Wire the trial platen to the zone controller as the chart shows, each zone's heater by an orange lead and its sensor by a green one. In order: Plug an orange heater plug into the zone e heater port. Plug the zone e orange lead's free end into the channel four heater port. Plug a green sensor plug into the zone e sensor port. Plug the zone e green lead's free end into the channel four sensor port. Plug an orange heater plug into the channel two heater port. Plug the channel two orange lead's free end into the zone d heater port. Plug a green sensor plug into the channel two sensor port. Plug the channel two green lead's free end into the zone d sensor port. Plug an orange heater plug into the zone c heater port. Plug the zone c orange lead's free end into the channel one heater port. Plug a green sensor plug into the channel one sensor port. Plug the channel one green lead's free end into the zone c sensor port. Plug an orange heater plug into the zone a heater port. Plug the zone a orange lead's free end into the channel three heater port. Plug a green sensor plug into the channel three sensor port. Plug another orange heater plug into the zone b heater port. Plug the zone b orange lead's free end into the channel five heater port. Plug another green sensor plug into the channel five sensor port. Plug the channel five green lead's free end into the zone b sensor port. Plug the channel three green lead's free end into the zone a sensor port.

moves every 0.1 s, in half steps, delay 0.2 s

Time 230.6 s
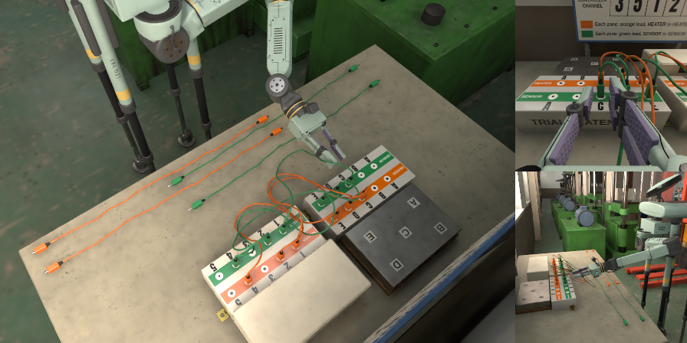C559 R552724397559520422420500440021e508674528

R529518461
R523510470
R513506484
R506504494
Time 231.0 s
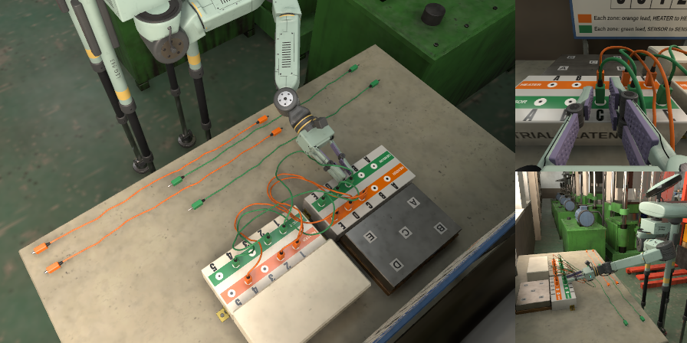C559 R558728389559520422420500440021e514679521

R503500498
hold
hold
R501500497
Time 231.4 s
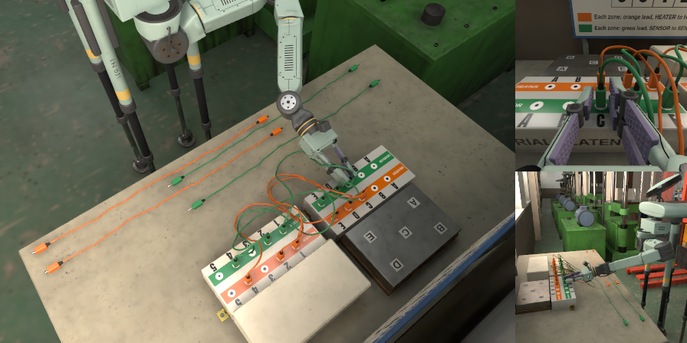C559 R559729388559520422420500440021e515680518

R502500496
hold
hold
hold
R500500500500500500479
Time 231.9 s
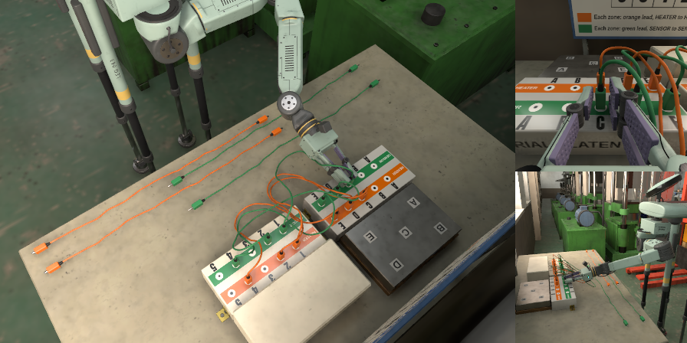C559 R559729387559520422420500440021e515680518

hold
hold
hold
hold
hold
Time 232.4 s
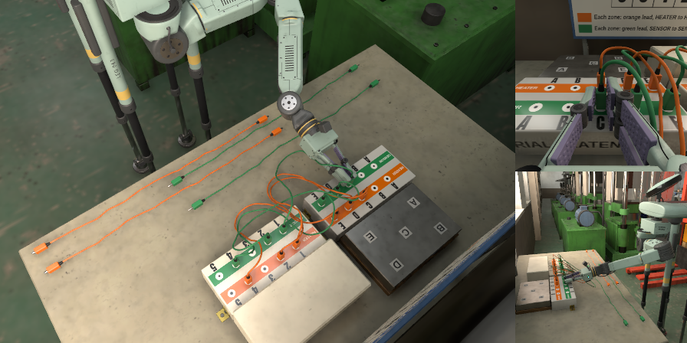C559 R559729387559520422420500440014e515680518

hold
hold
hold
hold
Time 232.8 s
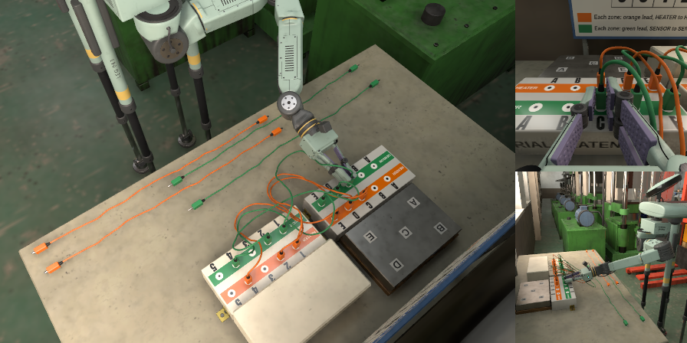C559 R559729387559520422420500440013e515680518

R500504500
R500506500501500502500
R502510499
R502514499
R502518499504500502500
R502518499
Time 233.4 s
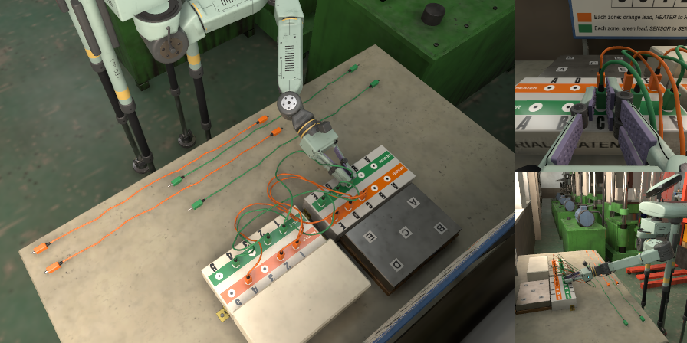C559 R559729387559520422420500440013e515680518

hold
hold
R500512500502500503500
R500506500500500500500
R498500501
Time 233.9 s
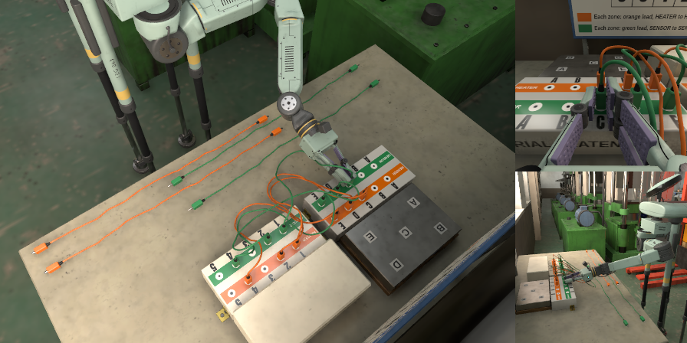C559 R559729387559520422420501440013e516681517

R498496501
R498494501
hold
hold
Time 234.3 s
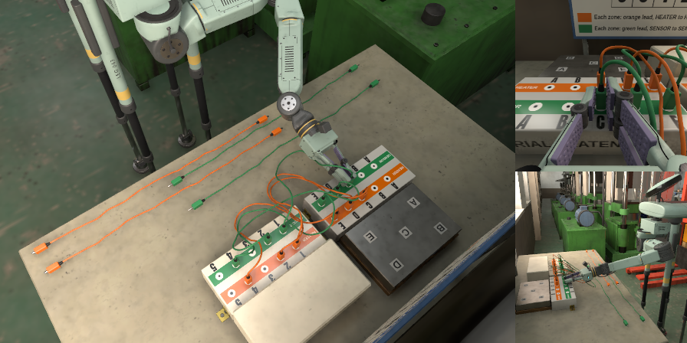C559 R559729387559520422420500440013e515680518

R499496503500500500514
R501498502498500501508
hold
R500502500500500500500
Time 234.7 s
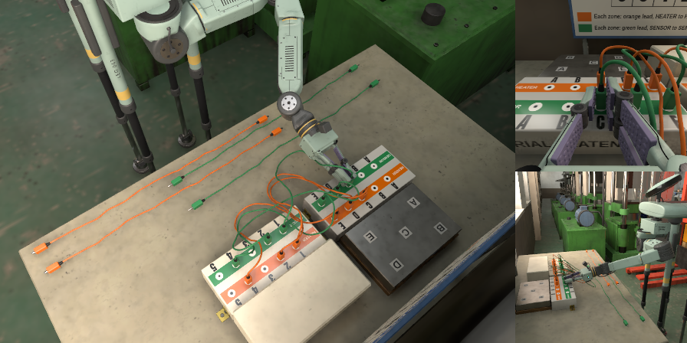C559 R559729387559520422420500440014e515680518

hold
hold
hold
hold
R494498506
